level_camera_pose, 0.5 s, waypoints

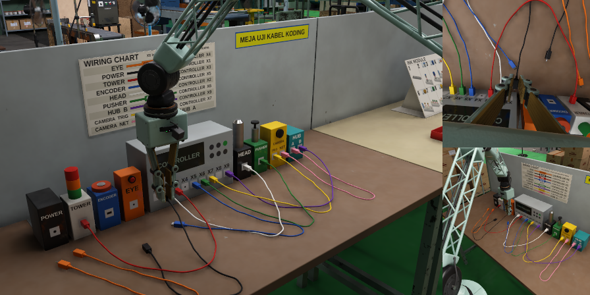R -170 585 1127, -2 100 3, -82 0 -57, 15. Base. Camera 1540, -1 37 93, 100 2 0
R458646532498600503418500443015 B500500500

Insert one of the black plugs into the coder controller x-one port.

R455654542497600504421500439000
